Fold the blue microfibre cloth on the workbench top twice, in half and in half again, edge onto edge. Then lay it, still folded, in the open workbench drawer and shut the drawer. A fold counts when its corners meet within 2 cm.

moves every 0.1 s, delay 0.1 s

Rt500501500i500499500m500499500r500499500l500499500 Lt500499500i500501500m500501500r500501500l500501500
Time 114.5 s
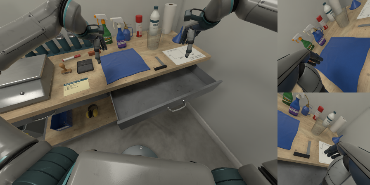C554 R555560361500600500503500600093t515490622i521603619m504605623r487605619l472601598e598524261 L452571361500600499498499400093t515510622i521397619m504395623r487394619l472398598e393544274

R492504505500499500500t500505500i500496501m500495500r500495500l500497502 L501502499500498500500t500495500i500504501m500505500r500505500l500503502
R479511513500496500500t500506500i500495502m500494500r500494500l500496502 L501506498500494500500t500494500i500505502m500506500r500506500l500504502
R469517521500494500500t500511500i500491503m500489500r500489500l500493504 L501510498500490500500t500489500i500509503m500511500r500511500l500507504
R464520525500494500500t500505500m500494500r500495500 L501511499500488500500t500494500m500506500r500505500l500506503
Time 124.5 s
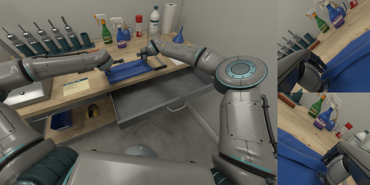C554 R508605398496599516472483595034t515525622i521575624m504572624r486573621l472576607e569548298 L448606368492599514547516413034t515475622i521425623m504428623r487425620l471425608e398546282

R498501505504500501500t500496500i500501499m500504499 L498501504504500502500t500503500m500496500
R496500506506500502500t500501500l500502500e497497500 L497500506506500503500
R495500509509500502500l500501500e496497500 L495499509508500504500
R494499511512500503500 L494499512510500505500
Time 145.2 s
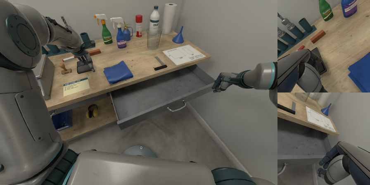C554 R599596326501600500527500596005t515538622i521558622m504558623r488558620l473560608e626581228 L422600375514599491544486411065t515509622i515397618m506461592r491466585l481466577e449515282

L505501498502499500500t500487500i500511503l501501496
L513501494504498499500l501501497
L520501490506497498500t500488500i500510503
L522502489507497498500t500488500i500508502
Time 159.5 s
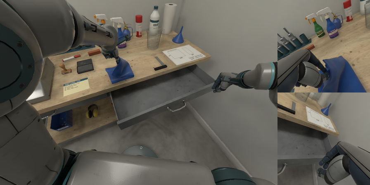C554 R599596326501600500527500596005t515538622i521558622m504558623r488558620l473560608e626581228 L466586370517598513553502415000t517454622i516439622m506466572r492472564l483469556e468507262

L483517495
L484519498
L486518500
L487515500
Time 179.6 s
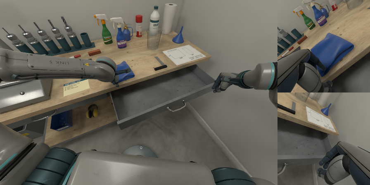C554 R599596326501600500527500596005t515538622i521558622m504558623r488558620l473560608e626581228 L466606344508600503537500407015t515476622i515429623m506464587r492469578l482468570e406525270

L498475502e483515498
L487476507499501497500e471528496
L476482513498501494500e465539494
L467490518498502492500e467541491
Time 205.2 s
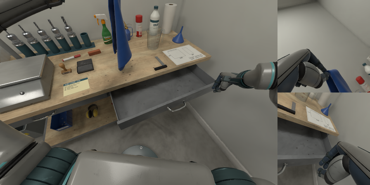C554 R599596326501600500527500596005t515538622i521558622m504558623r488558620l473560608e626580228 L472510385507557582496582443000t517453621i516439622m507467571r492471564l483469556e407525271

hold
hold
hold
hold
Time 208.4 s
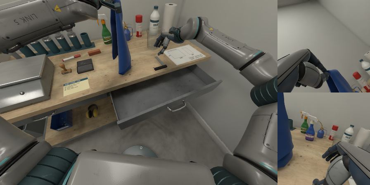C554 R529578389456589506480483597060t515510622i521585623m504585623r487585619l472586605e596551286 L471523387507558582496582443000t517453621i516439622m507467571r492471564l483469556e403530274

hold
hold
hold
hold
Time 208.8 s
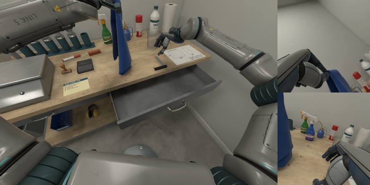C554 R529578389456589506480483597060t515510622i521585623m504585623r487585619l472586605e596551286 L471523387507558582496582443000t517453621i516439622m507467571r492471564l483469556e403530274

hold
hold
hold
hold
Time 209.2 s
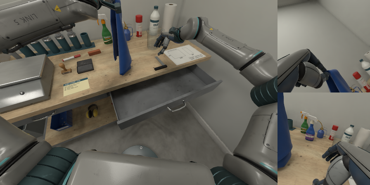C554 R529578389456589506480483597060t515510622i521585623m504585623r487585619l472586605e596551286 L471523387507558582496582443000t517453621i516439622m507467571r492471564l483469556e403530274

hold
hold
hold
hold
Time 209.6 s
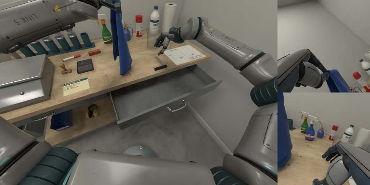C554 R529578389456589506480483597060t515510622i521585623m504585623r487585619l472586605e596551286 L471523387507558582496582443000t517453621i516439622m507467571r492471564l483469556e403530274

hold
hold
hold
hold
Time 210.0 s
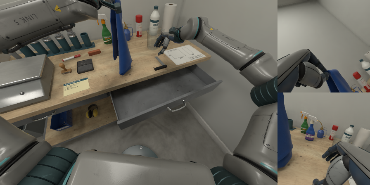C554 R529578389456589506480483597060t515510622i521585623m504585623r487585619l472586605e596551286 L471523387507558582496582443000t517453621i516439622m507467571r492471564l483469556e403530274

hold
hold
hold
hold
R500501499499501501500 L500494500497499504500
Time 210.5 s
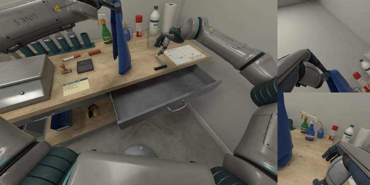C554 R529578389456589506480483597060t515510622i521585623m504585623r487585619l472586605e596551286 L471523387507558582496582443000t517453621i516439622m507467571r492471564l483469556e403530274

R499502498498502502500 L501488501493498507500
R499502497498502503500 L502484500492498508500
R499502497498503504500 L502485500492498509500
R498502497498503504500 L501485501492497509500
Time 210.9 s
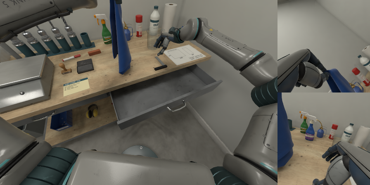C554 R528578388453588505483485598060t515510622i521585623m504585623r487585619l472586605e597551286 L470518387499565576490575435000t517453621i516439622m507467571r492471564l483469556e409524273

R498503497497502503500 L500485501492497509500
R499503498497502503500 L501485500491498509500
R498503498498503503500 L502486500491498509500
R498502497498503503500 L502489501492497509500
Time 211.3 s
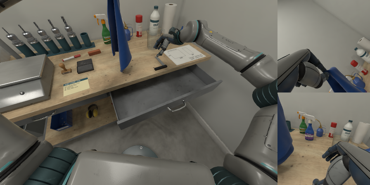C554 R528579387448586504488488599060t515510622i521585623m504585623r487585619l472586605e598552285 L470512387487574566483564425000t517453621i516439622m507467571r492471564l483469556e418519274

R499502497498502503500 L502493501492497508500
R499502497498502504500 L501496501492498508500
R498502497498502504500 L501498501492498509500
R498502497497503503500 L501500501492497509500
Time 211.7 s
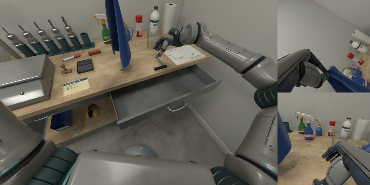C554 R527580386445583503492490599060t515510622i521585623m504585623r487585619l472586605e599552285 L471509387477578558479554418000t517453621i516439622m507467571r492471564l483469556e424517276

R498502498497503503500 L501500501492497509500
R498502498498502503500 L501499502492498509500
R498502497498502504500 L502500502492498509500
R499502497498503504500 L502501501492497508500
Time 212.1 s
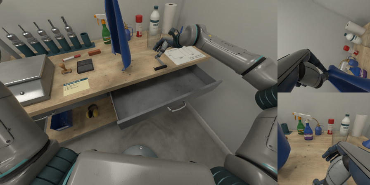C554 R526581385441581502496494600060t515510622i521585623m504585623r487585619l472586605e600552284 L471509387464581547476540412000t517454621i516439622m507467571r492471564l483469556e433516280

R499502497498503503500 L501502501492497508500
R498503497497502503500 L501509501494498507500
R497503497497502504500 L501517501495499506500e502503506
R497503497498503504500 L500520501496499505500e498503505
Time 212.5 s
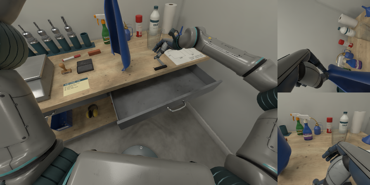C554 R525582383437578502500497600060t515510622i521585623m504585623r487585619l472586605e600553283 L471511387454581536475527407000t517453621i516439622m507467571r492471564l483469556e441516283

R498502498498503503500 L499517501497498503500
R499501498 L500510500498499502500
hold
hold
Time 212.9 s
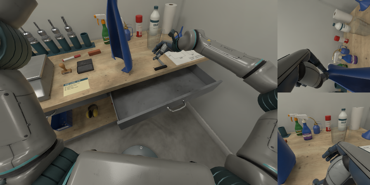C554 R524583382434575502504501600060t515510622i521585623m504585623r487585619l472586605e601553283 L471518387449580531475521405000t517453621i516439622m507467571r492471564l483469556e441517284

hold
hold
hold
hold
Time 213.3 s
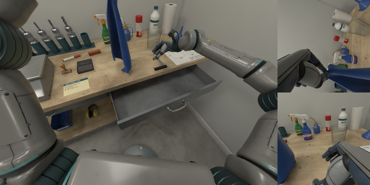C554 R524583382434575502503501600060t515510622i521585623m504585623r487585619l472586605e601553283 L471518387449580531475521405000t517453621i516439622m507467571r492471564l483469556e441517285

hold
hold
hold
hold
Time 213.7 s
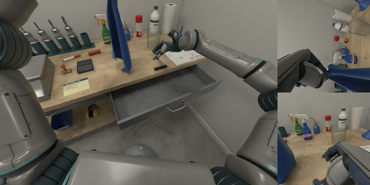C554 R524583382434575502503501600060t515510622i521585623m504585623r487585619l472586605e601553283 L471518387449580531475521405000t517453621i516439622m507467571r492471564l483469556e441517285

hold
hold
hold
hold
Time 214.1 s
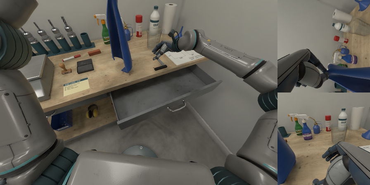C554 R524583382434575502503501600060t515510622i521585623m504585623r487585619l472586605e601553283 L471518387449580531475521405000t517453621i516439622m507467571r492471564l483469556e441517285

hold
hold
hold
hold
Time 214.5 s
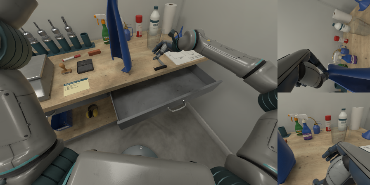C554 R524583382434575502503501600060t515510622i521585623m504585623r487585619l472586605e601553283 L471518387449580531475521405000t517453621i516439622m507467571r492471564l483469556e441517285

hold
hold
hold
hold
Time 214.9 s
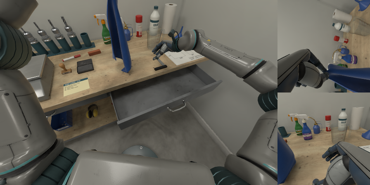C554 R524583382434575502503501600060t515510622i521585623m504585623r487585619l472586605e601553283 L471518387449580531475521405000t517453621i516439622m507467571r492471564l483469556e441517285

hold
hold
hold
hold
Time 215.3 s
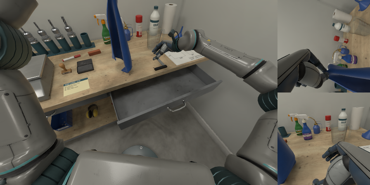C554 R524583382434575502503501600060t515510622i521585623m504585623r487585619l472586605e601553283 L471518387449580531475521405000t517453621i516439622m507467571r492471564l483469556e441517285

hold
hold
hold
hold
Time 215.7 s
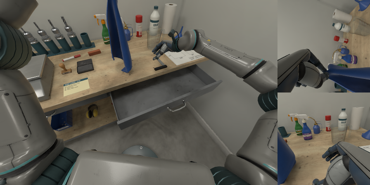C554 R524583382434575502503501600060t515510622i521585623m504585623r487585619l472586605e601553283 L471518387449580531475521405000t517453621i516439622m507467571r492471564l483469556e441517285

hold
hold
hold
hold
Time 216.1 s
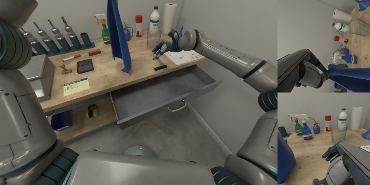C554 R524583382434575502503501600060t515510622i521585623m504585623r487585619l472586605e601553283 L471518387449580531475521405000t517453621i516439622m507467571r492471564l483469556e441517285

R491500490501507502500t500501500i500498500r500499500l500499500
R481500480502514504500t501507500i500494501m500498500r500497500l500497501
R475499474503517505500t500503500i500497500m500497500
R474499474503517505500t501511499i500492500m500496499r500496500l500497501e498480490
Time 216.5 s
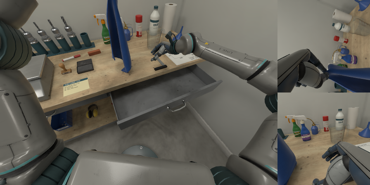C554 R520583378432573510514500599058t515511622i521583623m504585623r487585619l472585605e602549279 L471518387449580531475521405000t517453621i516439622m507467571r492471564l483469556e441517284

R475499475503517505500t500501500i500499500m500496500e496486495
R476500477503517505500t500510499i500496500m500496500r500497500l500497501
R475499478503517506500t499498500i500501500
R474499479503517506500t500504499i500494500r500497500l500498501
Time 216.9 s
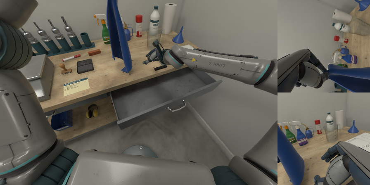C554 R510582368432567530538497592046t515518622i521579623m504580623r487581619l472582606e601542277 L471518387449580531475521405000t517453621i516439622m507467571r492471564l483469556e441517284

R472499481504517505500t501516496i500487499m500494499r500498500
R469500484503518505500t500501500i500497500m500498500
R461502487503518505500t500495501i500504500
R454503491503517505500m500502500
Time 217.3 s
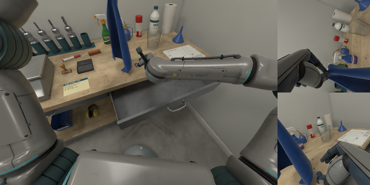C554 R498582360437560550561497579028t516529620i521569623m504576622r488578619l472580607e589536282 L471518387449580531475521405000t517453621i516439622m507467571r492471564l483469556e441517285

R450503495503516504500
R453503497502515504500m500501500
R460503498502513504500
R469502498502510503500t500499500
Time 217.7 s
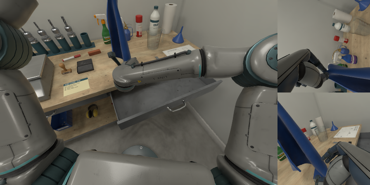C554 R479583358448553567578498562044t515518622i521577623m504578623r488578619l472580607e561530289 L471518387449580531475521405000t517453621i516439622m507467571r492471564l483469556e441517285

R483501499501506501500
hold
hold
hold
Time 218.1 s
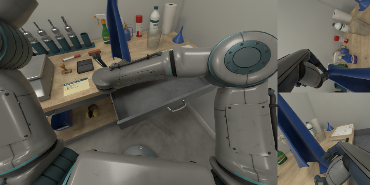C554 R470583357454551573584499554045t515518622i521577623m504578623r488578619l472580607e548531290 L471518387449580531475521405000t517453621i516439622m507467571r492471564l483469556e441517285

hold
hold
hold
hold
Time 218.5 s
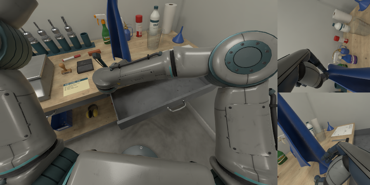C554 R470583357453551572584499554045t515518622i521577623m504578623r488578619l472580607e548531290 L471518387449580531475521405000t517453621i516439622m507467571r492471564l483469556e441517285

hold
hold
hold
hold
